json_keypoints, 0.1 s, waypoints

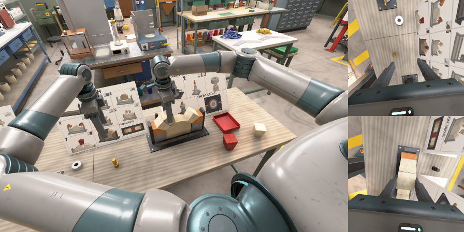R 597 125 166, 0 -4 -100, 100 -7 0, 56. L 617 417 198, 1 -1 -100, 100 -8 1, 80. Base. Camera 51 313 693, 68 -28 -68, -41 -91 -4
{"right": {"points": [597.0, 129.9, 285.8, 559.1, 127.8, 165.8, 634.5, 122.3, 165.9]}, "left": {"points": [616.2, 418.0, 317.8, 666.5, 413.6, 198.1, 567.1, 421.2, 197.6]}, "base": [0.0, 0.0, 0.000]}

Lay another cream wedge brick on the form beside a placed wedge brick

{"right": {"points": [596.4, 127.7, 282.1, 564.2, 126.9, 162.0, 629.5, 121.2, 162.4]}, "left": {"points": [614.9, 417.7, 317.3, 665.3, 413.3, 197.6, 565.9, 421.0, 197.1]}, "base": [0.5, -0.7, 0.000]}
